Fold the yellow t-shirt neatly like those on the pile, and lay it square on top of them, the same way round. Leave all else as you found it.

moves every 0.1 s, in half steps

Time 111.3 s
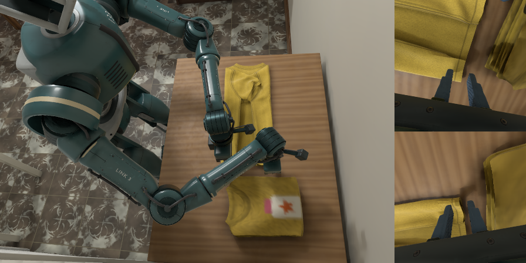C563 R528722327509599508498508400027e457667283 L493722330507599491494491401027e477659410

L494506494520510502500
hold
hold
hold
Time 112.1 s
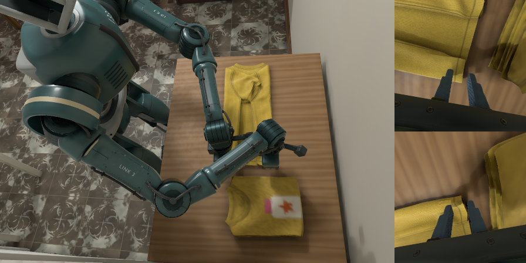C563 R527725327506600500491501400027e460667287 L492725331506600500491501400027e474658403

R494524498 L497524503505500504500
R494522498501502503500 L495524503505500504500
R495520496 L497522503
R498514499 L497516501502500501500
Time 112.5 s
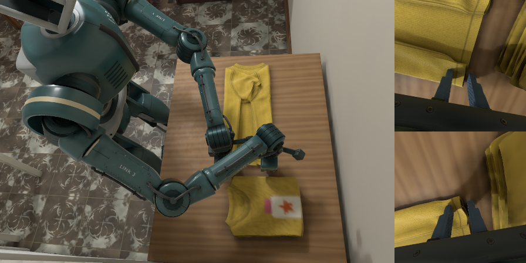C563 R526729327504600501490502401027e459669288 L491729331504600504491504401027e472660401

R498508499
L500502500
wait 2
R500502500 L500502500
R500504500 L500504500
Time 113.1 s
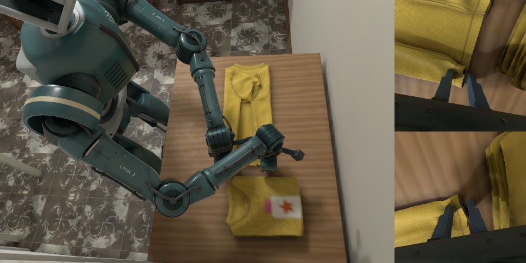C563 R526730327505600501490502401027e459669288 L491730331504600504491504401027e471661401

R500506500 L500506500
R500506500 L500506500
R500506500499500502503 L499508502500500500503
R501506503499500502503
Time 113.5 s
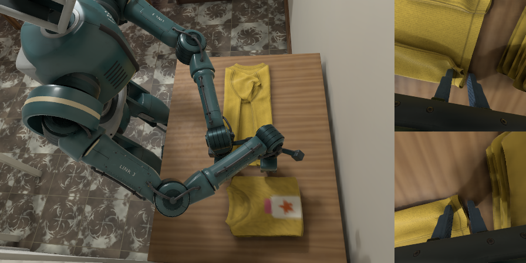C563 R526731327504600501490502401030e459669288 L491731331504600504491504401030e471661400

R501506504500500500492 L501506504500500500492
R501506504500500500500
R499506502499500502496 L501506504500500500492
L501506503
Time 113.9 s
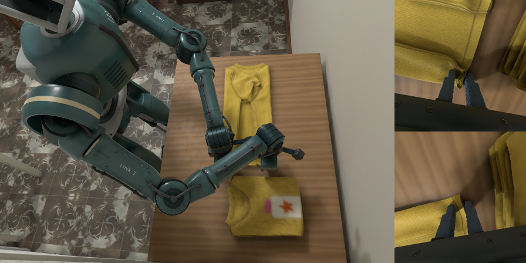C563 R526731328504600501490502401019e459669289 L491731332504600504490504401019e471661401

R499508502500500500495 L501506504499500502494
L501506504
R499508502500500500497 L501506504500500500497
hold
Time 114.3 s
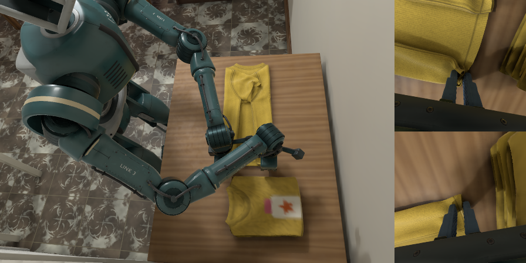C563 R526731328505600502490502401013e459670289 L491731333504600504490504401012e472662402

R499508502499500502496 L501508504500500500497
R499508504 L501506504
R499506502497500501497 L501506504499498502497
R499508504
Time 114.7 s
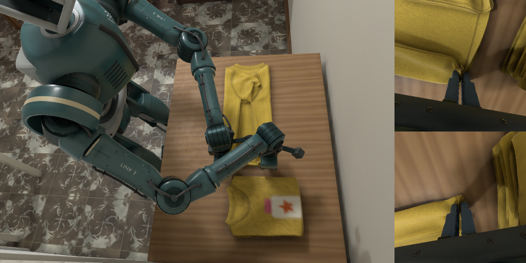C563 R526731329504600502490502401005e460670290 L491731333504600504490504401006e472662403

R499508502 L501508504
R499508504 L500508506
L500506506
R499508504500500500490 L502506507
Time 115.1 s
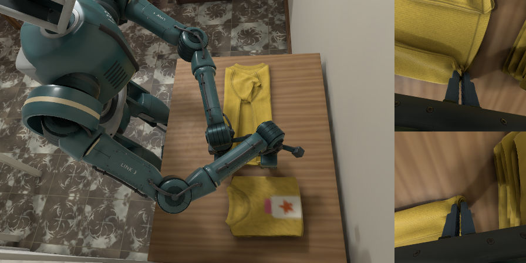C563 R526731329504600501490501401005e460670290 L491731334504600504491504401006e473662403

R499506504 L503508505502500501490
R499508502 L501508504
L501506504
hold
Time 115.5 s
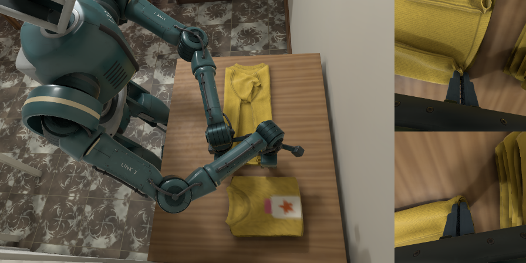C563 R526731330505600501490501401003e460670290 L492731334504600504491505401004e473662404

hold
hold
R499502502501500503500 L501500503499500502500
R499494504 L501494504
R500486506504498501500 L502486507497500501500
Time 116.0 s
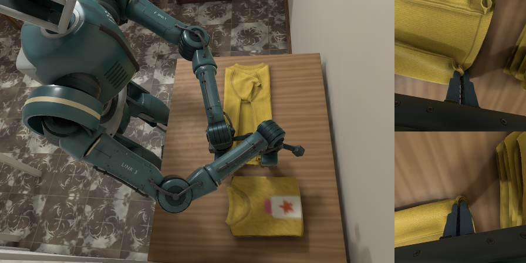C563 R526730331504600502490502401003e460669290 L492730335503600504491504401004e473662404

R500478508 L501478509
R500474513 L502472513
R503472518501500498500 L501472517501500498500
R503472524 L501472523
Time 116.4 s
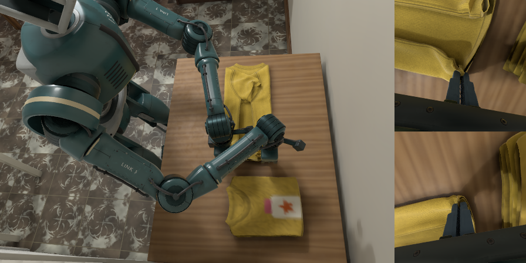C563 R527724334505600503491504401002e461668290 L492724338504600503491503400004e476660409

R502474528 L502474528
R502478528 L502480526500500500500
R503484524 L502486521
R500492513 L502492513
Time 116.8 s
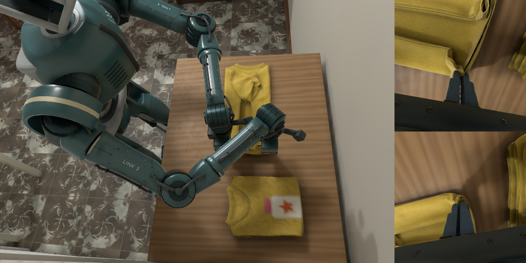C563 R527720339505600503491504400002e463667293 L492720343505600503491503400004e479659415

R501498504501500498500
L500500500
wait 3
L500500500
R499496504 L501496504499500497500
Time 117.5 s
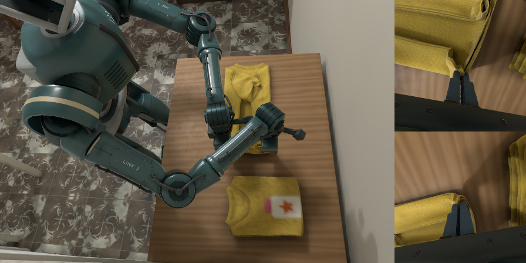C563 R527720339505600503491504400002e463667293 L492720343504600503491503400004e479659415

R500488513498500499500 L500488513
R502480520 L500480519497500497500
R505474525497500497500 L499474523
R504470528497500497500 L502468528496500499500e514484536
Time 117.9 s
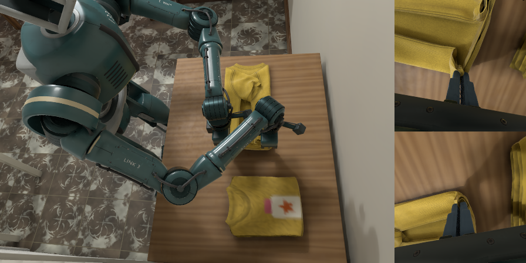C563 R527717342506600502491503400002e465666295 L492716346507600501491502400004e481658420

R504466533497500497500 L502464532497500497500e515478545
R505462537497500497500 L503462537497500497500
R504460539497500497500 L502460540497500497500
R505458544497500497500 L501456542499500497500
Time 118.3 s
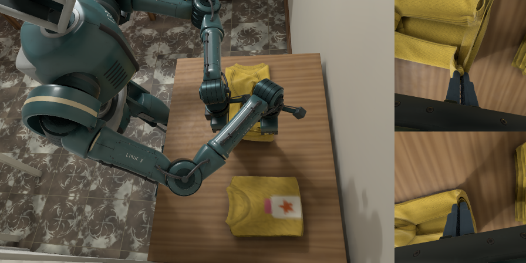C563 R528709350509600500491501400002e468663300 L493708354509600498491499400004e484654430

R505454545499500496500 L503452545499500496500
R504454547499500496500 L503454545
R504454547499500496500 L505456545501500498500
R503458549499500496500 L506458548501500498500
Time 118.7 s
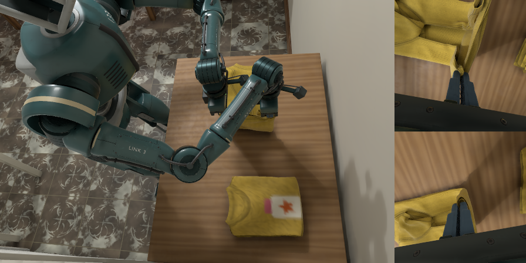C563 R529699359510599499491500400002e472658307 L494699363512599497491499400004e486650439

R503462549497502495500 L505460550501500498500
R504466547e517472539 L504464547498500499500
R505470544495500494500 L505468544
R506476542 L504474539498500499500
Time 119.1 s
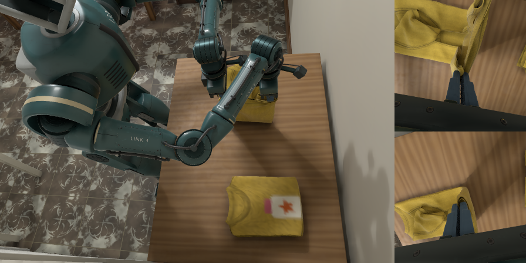C563 R530692369512599497490499400002e475653315 L494691373513599496491497400004e486647449

R504478539497500497500 L505476537
R504482533 L504480533497502501500
R502486528497500497500 L502484528
R502492520 L502490520e497486522
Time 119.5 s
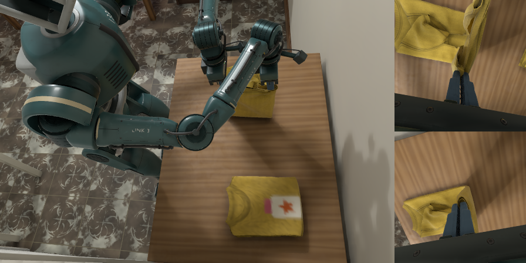C563 R531687376512599496490497401002e477650322 L495687380514599494491496401004e484645457

L501494509500500500500e500490508
L502498501
R500502500
R500502500
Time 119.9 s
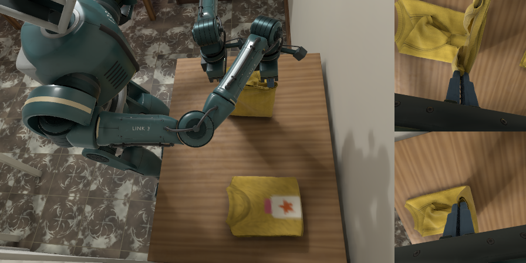C563 R531687378512599496491497400002e477649324 L495687381514599494491495401004e484644458

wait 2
R501502498
R501502496499502496500 L501500496 B500500502
R501502490 L500498492 B499500504
R500502487499502497500 L501498490499504502500 B499501506
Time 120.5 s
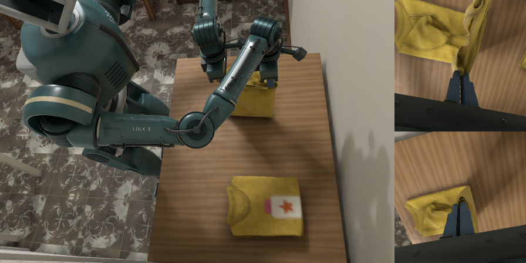C563 R531687377512599496490497401002e477649323 L495687381514599494491495400004e484644458

R499500483499504497500 L500498487 B499501508
R500500479 L501498484500504500500 B500501510
R502502473499504496500 L502500480502506501500 B500501512
R501502469499506497500 L501500475501506503500 B499502513
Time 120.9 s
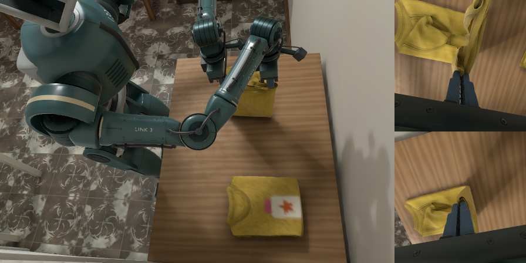C563 R531687377512599496490497401002e478650322 L495687381514599495491496401004e483644458

R501502469499506497500 L501498475499506502500 B499502515
R500500466499506496500 L500498473500508500500 B499502517
R500500460499508496500 L501498469500508500500 B499502519
R499502456499508497500 L503498465500508500500 B499502520
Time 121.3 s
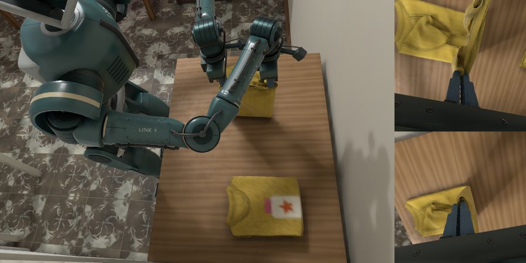C563 R531687377513599496490497400002e480652321 L495687381514599494491496401004e480644458

R500502454499508497500 L501498465500508500500 B499502521
R500502452499510497500 L501498465499510502500 B499502522
R501502450499510497500 L501498463499510502500 B499503523
R499500449499510497500e493502456 L502498461500510500500 B499503523
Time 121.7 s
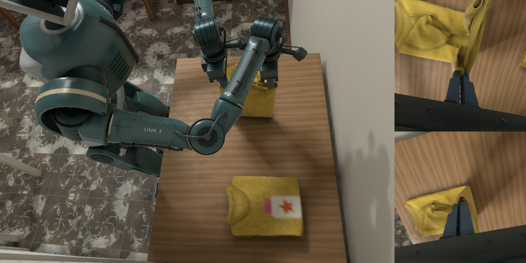C563 R531687378512599496491497400002e483653320 L495687381514599494491495401004e476644458

R500500448499510497500e492502453 L502498461500510500500 B498503524
R500502446499510497500e492502453 L501498458500510500500 B498503525
R500502446499510497500 L501500458500510500500 B498503526
R500502446499510496500 L501500458500510500500 B499503525
